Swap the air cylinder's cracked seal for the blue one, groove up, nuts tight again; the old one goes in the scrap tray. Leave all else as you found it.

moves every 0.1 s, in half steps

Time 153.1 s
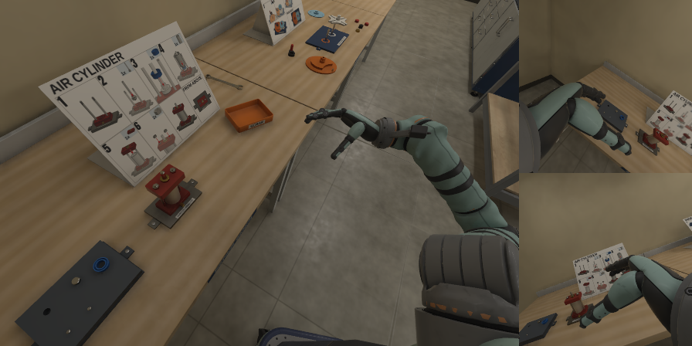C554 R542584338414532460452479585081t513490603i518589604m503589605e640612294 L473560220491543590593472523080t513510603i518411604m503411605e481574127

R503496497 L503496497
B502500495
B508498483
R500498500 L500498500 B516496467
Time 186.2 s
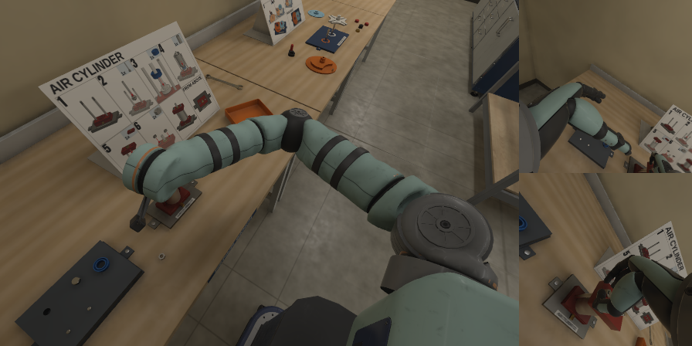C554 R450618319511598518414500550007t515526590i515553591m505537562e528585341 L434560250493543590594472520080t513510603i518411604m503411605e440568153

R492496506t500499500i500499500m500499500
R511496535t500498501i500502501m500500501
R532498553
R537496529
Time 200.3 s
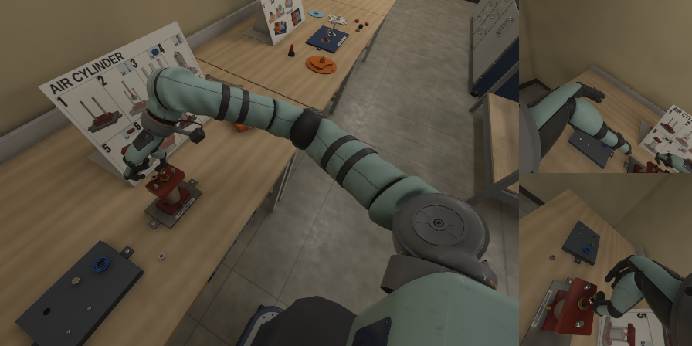C554 R450610326499600500423499436012t514522591i514557591m505536561e537587346 L434560250493543590594472520080t513510603i518411604m503411605e440568153

R498498510500468500500m500500501
R498496510500470500500
R498496505500480500500
hold
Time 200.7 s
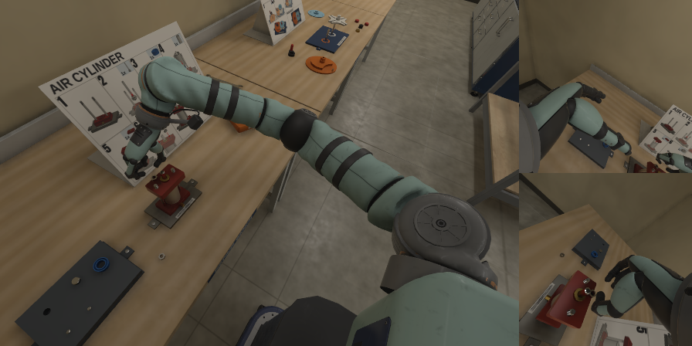C554 R449611328500600499438499422013t514522591i514557591m505536562e532586343 L434560250493543590594472520080t513510603i518411604m503411605e440568153

hold
R504498500502500499500
hold
R502502499
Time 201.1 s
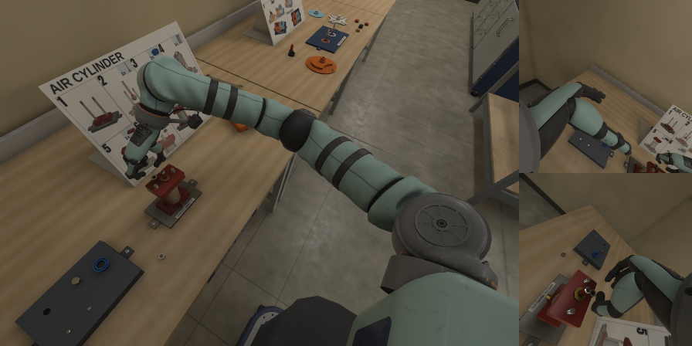C554 R449611328500600500438500421013t514522591i514557591m505536562e531586343 L434560250493543590594472520080t513510603i518411604m503411605e440568153

R500518500500498500500
R501530502502494499500
R503528501
R502522499
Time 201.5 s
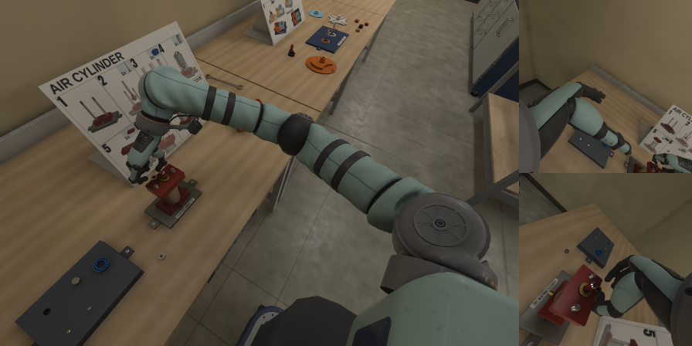C554 R449616328501600500441501420013t514522591i514557591m505536562e531589342 L434560250494543590594472520080t513510603i518411604m503411605e440568153

R502518499501498502500
R504514498
R504506498500500500500
hold
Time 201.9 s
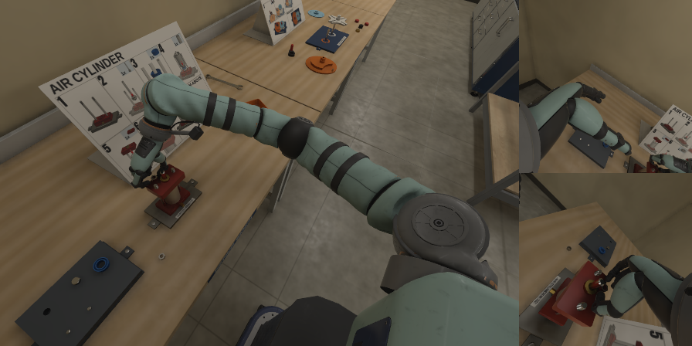C554 R449620328500600501441501419012t514522591i514557591m505536562e531591342 L434560250494543590594472520080t513510603i518411604m503411605e440568153

hold
Rt501504500i501497501
Rt501505500i501496501
Ri500496501
Ri500495501
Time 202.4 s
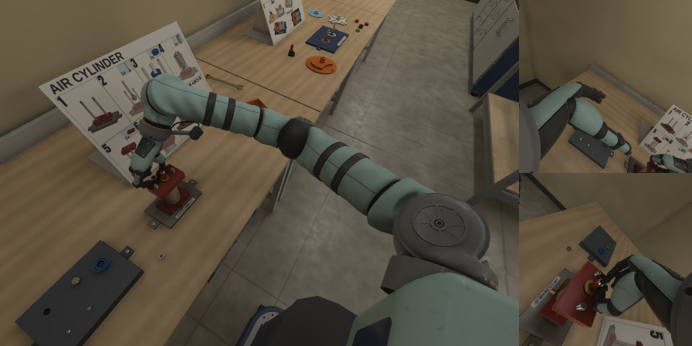C554 R449619328500600501441501419007t515526591i515553591m505536562e531591342 L434560250494543590594472520080t513510603i518411604m503411605e440568153

R503500501i500495500
Rt500501500i501495500
Rt500498500i500499500
R503496501t500501498i500498498m500500499
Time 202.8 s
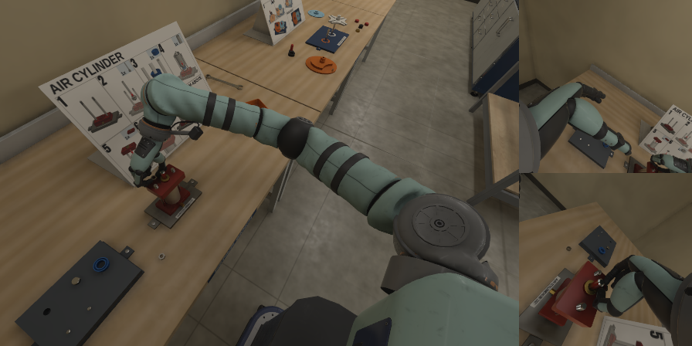C554 R449619328500600501441501419004t515526591i515549592m505536562e531591342 L434560250494543590594472520080t513510603i518411604m503411605e440568153

R503488501t500505497i500495497m500500497
R504470500t500507497i501494497
R504458498t501507498i501494498m500500497
R504454498m500500497
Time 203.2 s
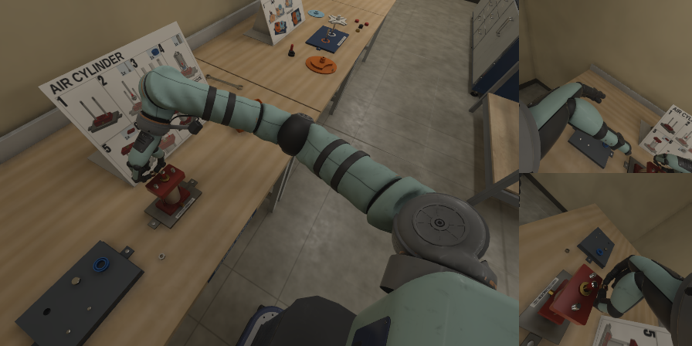C554 R449615328500600501441501419003t515527590i515549591m505537559e531588342 L434560250494543590594472520080t513510603i518411604m503411605e440568153

R502462499t501508497i501493497
R502478499m500500497
Ri502492497
hold
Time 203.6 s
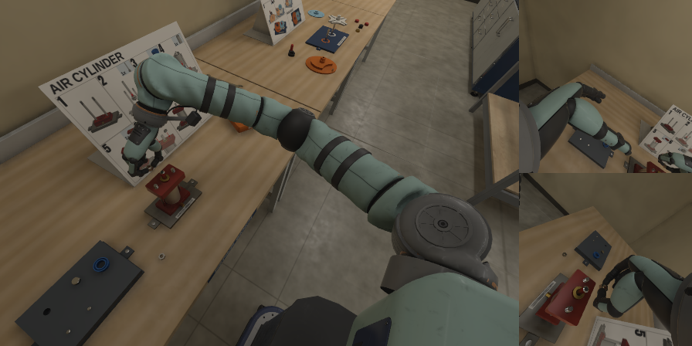C554 R449610328500600501441501419003t515527590i515548592m505537556e530585342 L434560250494543590594472520080t513510603i518411604m503411605e440568153

Ri501492496m500500498
R505496496500504500500
R509496485500518500500
R515498474500530500500m500501499
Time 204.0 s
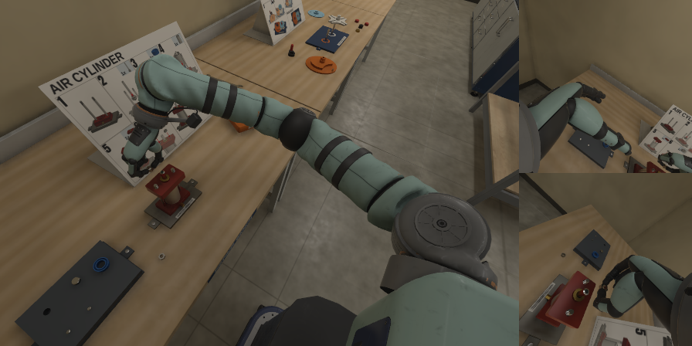C554 R450610327500600501436501423003t515527590i515548592m506537554e532586343 L434560250494543590594472520080t513510603i518411604m503411605e440568153

R517498469500534500500
R517498470500534500500
R516498471498534501500
R515498469498534501500
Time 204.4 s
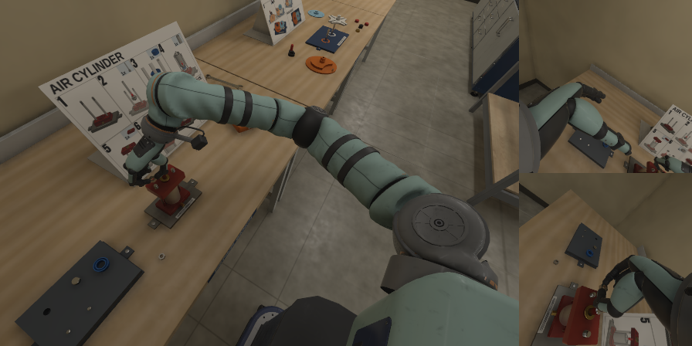C554 R453610320500600501418501442004t515527590i515548592m506538553e539587347 L434560250494543590594472520080t513510603i518411604m503411605e440568153

R515500469500534500500
R516502471500534500500
R516504471498534501500
R516506471498534501500
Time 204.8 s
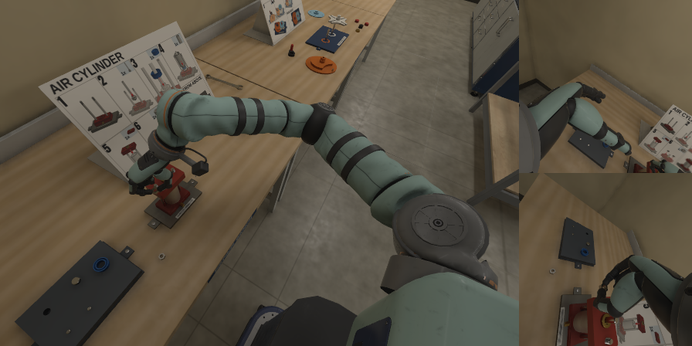C554 R455611314500600501406500466004t515527590i515548592m506538553e543586349 L434560250494543590594472520080t513510603i518411604m503411605e440568153

R514510472500534500500
R513516470499534498500
R513524470499534498500
R512532473500534500500
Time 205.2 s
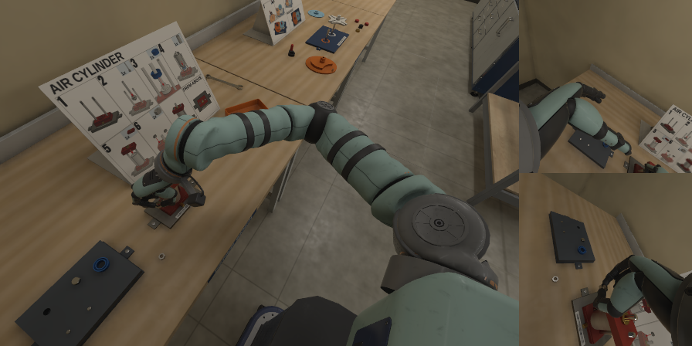C554 R458615308501600500400501491004t515527590i515548592m506538553e542585349 L434560250494543590594472520080t513510603i518411604m503411605e440568153

R512542473500534500500
R511552471500536500500
R509562472501534502500
R507574475501528502500
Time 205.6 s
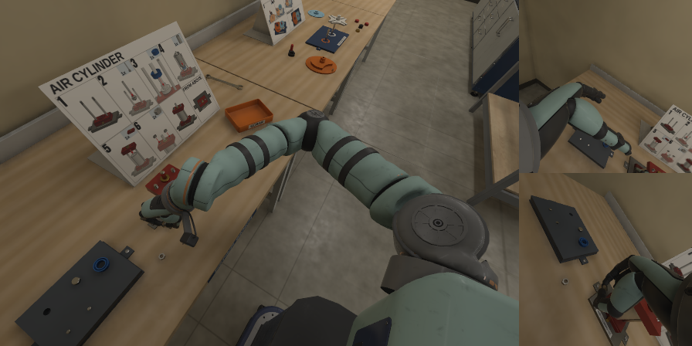C554 R460627302500600500402500517004t515527590i515548592m506538553e539591346 L434560250493543590594472520080t513510603i518411604m503411605e440568153

R504582481500518500500
R501578488500508500500
R501556493
R501538497
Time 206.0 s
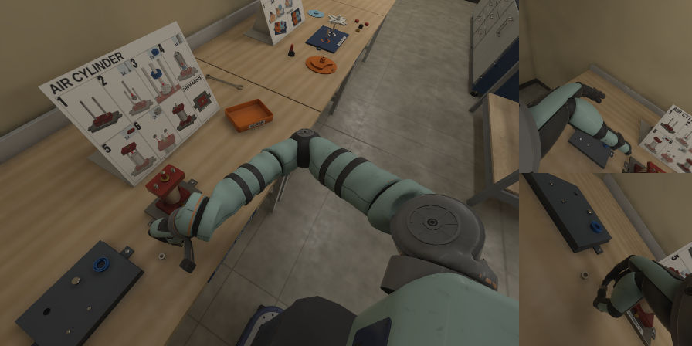C554 R460644299500600500403500526004t515527590i515548592m506538553e539601343 L434560250494543590594472520080t513510603i518411604m503411605e440568153

R502526499
R502520499
hold
hold
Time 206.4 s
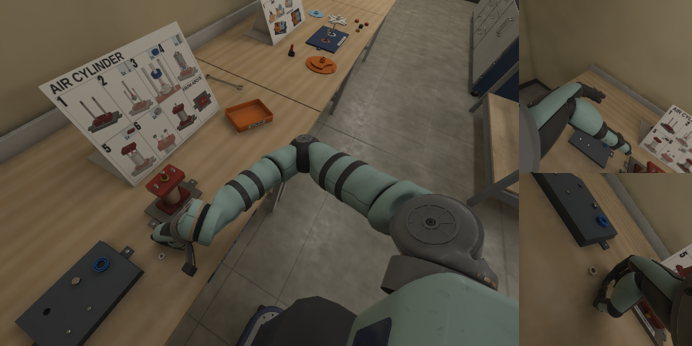C554 R459648299500600500403500526004t515527590i515548592m506538553e539604342 L434560250494543590594472520080t513510603i518411604m503411605e440568153

Rt501507497i501493496
Rt501503499i501497498
Rt500499500i500501500
hold
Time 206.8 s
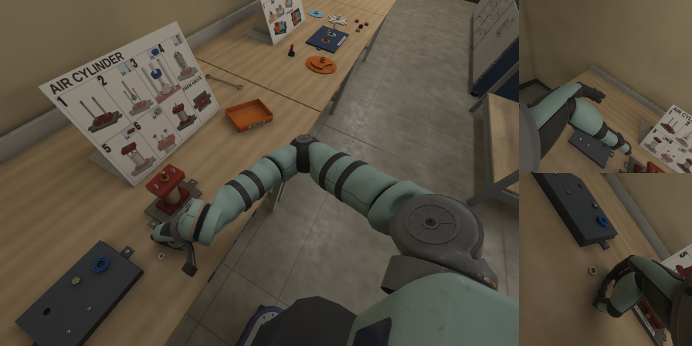C554 R460648299500600500403500526004t515527590i515548592m506538553e539604342 L434560250494543590594472520080t513510603i518411604m503411605e440568153

Rt500498500i500502500
Rt500498500i500503500
Rt499495501i499504500
Rt499495500i499507500m500499504
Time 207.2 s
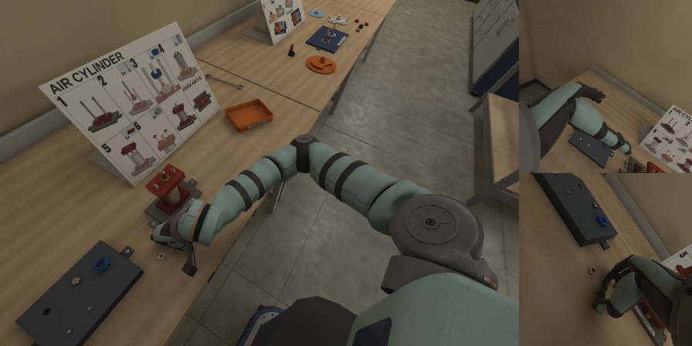C554 R459648299500600500403500526009t515523591i515551591m506538553e539604342 L434560250494543590594472520080t513510603i518411604m503411605e440568153

Rt500498500i499507500m500500505
Ri499506500m500500505
Rt500501500m500500505
Rm500499504
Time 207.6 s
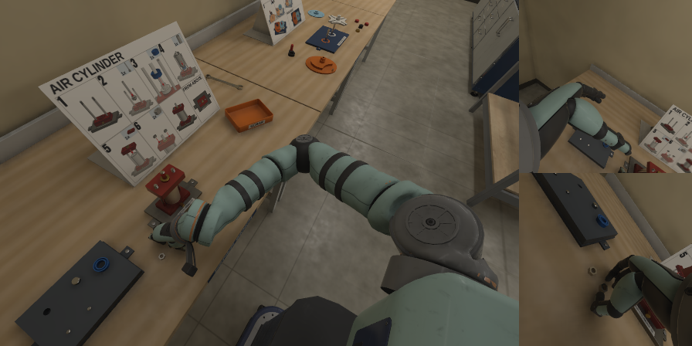C554 R460648299500600500403500526014t515521591i514558591m506537559e539604342 L434560250494543590594472520080t513510603i518411604m503411605e440568153

R503496501500502500500t499498500i499503500
R503474501t499497500i499505500
R503442501i500503500m500500501
R504416505i500500501
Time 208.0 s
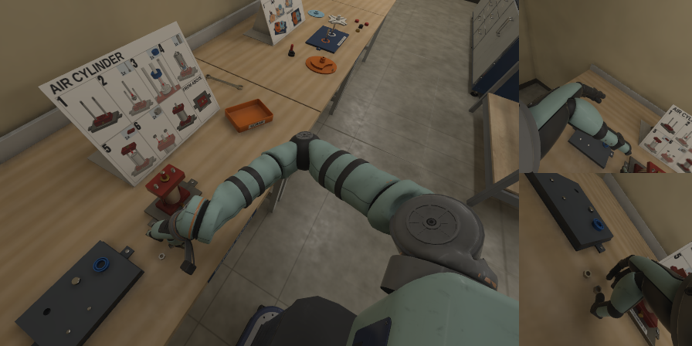C554 R460643299500600500404500526018t514519591i514563591m505536562e539601343 L434560250494543590594472520080t513510603i518411604m503411605e440568153

R505398511i500498500
R504392518498500501500
R501394528497504503500
R499410547494510507500
